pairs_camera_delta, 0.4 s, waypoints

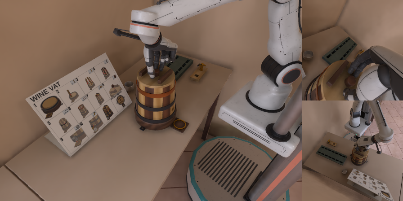R 19 -130 866, 0 73 68, 42 -62 66, 44, tips 21 33 176, 34 99 178, 9 99 177, -14 56 89, -30 55 82. Camera 1533, 0 -73 -68

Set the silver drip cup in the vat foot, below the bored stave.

position x=+0 y=-1 z=-1 rotation rx=+0.0 ry=-0.4 rz=-0.3 grip=-1 thumb thumb_x=+0 thumb_y=+0 thumb_z=+0 index index_x=+0 index_y=-1 index_z=+0 middle middle_x=+0 middle_y=+1 middle_z=+1 ring ring_x=+0 ring_y=+1 ring_z=+5 little little_x=+1 little_y=+0 little_z=+3
